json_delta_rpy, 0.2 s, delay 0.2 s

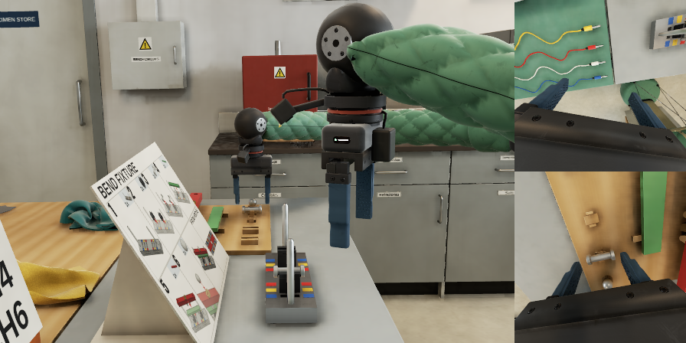R 795 -363 57, 0 0 -100, 100 -4 0, 71. L 678 451 233, 0 0 -100, -42 -91 0, 110. Camera 802 1063 420, -2 -98 -20, -100 2 -2

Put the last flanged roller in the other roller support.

{"right": {"position": {"x": 1.0, "y": 0.7, "z": -6.2}}, "left": {"position": {"x": -0.3, "y": 0.1, "z": 0.1}}}
